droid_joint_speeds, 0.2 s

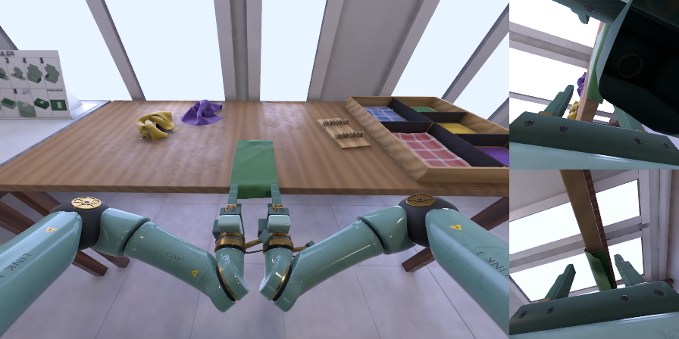R joints 90 18 -117 117 27 -139 76, 566 -53 -8, 100 0 -3, -3 5 -100, 72. L joints 89 19 -116 117 25 -137 73, 565 53 -8, 100 0 -3, -3 -5 -100, 72. Torso joints 128. Base. Head 0 42. Camera 255 0 383, 74 0 -67, 0 -100 0

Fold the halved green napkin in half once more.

[0.13, -0.03, -0.05, -0.12, 0.00, 0.20, -0.01, 0.34, 0.10, -0.02, -0.03, -0.10, -0.01, 0.18, -0.03, 0.34, 0.001, 0.000, 0.000, 0.00, 0.00, 0.00]
